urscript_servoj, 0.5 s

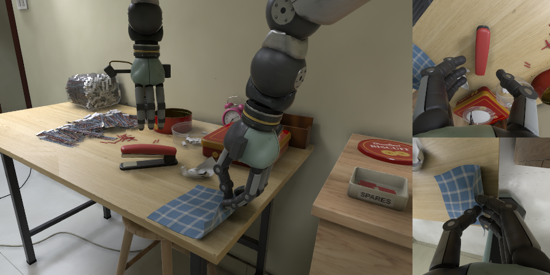R joints 100 13 -121 98 -46 7 -93, 497 28 51, 0 25 -97, -3 -97 -25, 0, tips 0 -9 146, 23 1 146, 0 9 149, -23 1 146. L joints 108 42 -120 88 -73 13 4, 578 314 128, 0 1 -100, 64 77 0, 56, tips 0 38 145, 23 -36 147, 0 -36 146, -23 -36 146. Torso joints 631. Camera 105 -171 314, 79 52 -33, 56 -83 2
servoj([1.7375, 0.2282, -2.1056, 1.7076, -0.8051, 0.1180, -1.6274]) # right
rq_move(255) # right
set_thumb([0.000, -0.009, 0.146]) # right
set_index([0.023, 0.001, 0.146]) # right
set_middle([0.000, 0.009, 0.149]) # right
set_ring([-0.023, 0.001, 0.146]) # right
servoj([1.8764, 0.7408, -2.0920, 1.5416, -1.2720, 0.2279, 0.0776]) # left
rq_move(141) # left
set_thumb([0.000, 0.038, 0.145]) # left
set_index([0.023, -0.036, 0.147]) # left
set_middle([0.000, -0.036, 0.146]) # left
set_ring([-0.023, -0.036, 0.146]) # left
set_torso([0.631])

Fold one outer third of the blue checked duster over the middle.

servoj([1.7456, -0.1315, -2.1491, 1.4212, -1.0522, 0.2637, -1.5504]) # right
set_thumb([0.000, -0.003, 0.144]) # right
set_index([0.023, 0.002, 0.146]) # right
set_middle([0.000, 0.002, 0.146]) # right
servoj([1.8767, 0.7404, -2.0915, 1.5423, -1.2724, 0.2278, 0.0787]) # left
rq_move(140) # left
set_ring([-0.023, -0.037, 0.147]) # left
